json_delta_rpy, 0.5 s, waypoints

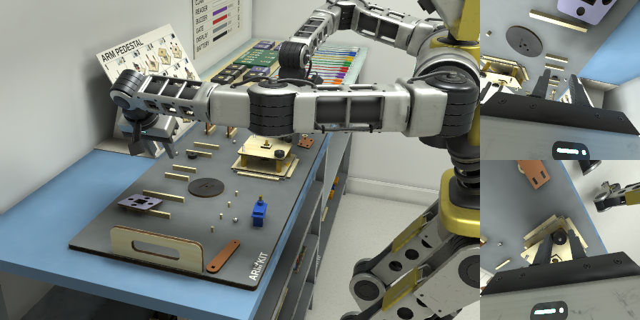R 386 -30 78, 0 0 -100, -94 34 0, 31. L 613 213 107, 2 -53 -85, 100 4 0, 37. Base. Camera 97 1110 588, 31 -84 -44, -94 -35 1

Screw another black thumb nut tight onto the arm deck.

{"right": {"position": {"x": -0.3, "y": -0.6, "z": -0.4}, "rotation": {"roll": -0.1, "pitch": -0.2, "yaw": -53.2}, "grip": 0.13}, "left": {"position": {"x": -0.5, "y": -0.5, "z": 0.1}}, "base": {"forward": 0.1, "left": 0.0, "turn_left": 0.0}}
